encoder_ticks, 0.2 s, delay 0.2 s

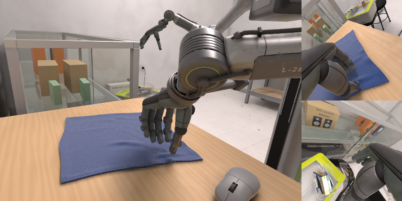R joints 24 42 92 39 -77 8, 687 -494 478, 0 0 -100, 100 0 0, 114, tips 18 -13 147, 25 124 148, 5 125 149, -15 125 145, -33 123 122. L joints -10 54 94 90 -64 -69, 409 524 328, 2 -3 -100, -53 85 -4, 29, tips 18 -33 148, 25 -79 149, 5 -79 149, -15 -80 144, -32 -81 130. Torso joints 806. Camera 371 958 577, 19 -93 -32, -98 -22 5
2318,2525,3091,2487,1169,2140,114,18,-13,147,25,124,148,5,125,149,-15,125,145,-33,123,122,1931,2658,3118,3071,1318,1263,29,18,-33,148,25,-79,149,5,-79,149,-15,-80,144,-32,-81,130,806

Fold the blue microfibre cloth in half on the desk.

2318,2525,3091,2487,1169,2140,114,18,-13,147,25,124,148,5,125,149,-15,125,145,-33,123,122,1931,2647,3098,3069,1317,1242,30,18,-32,148,25,-79,149,5,-79,149,-15,-81,144,-33,-83,130,806
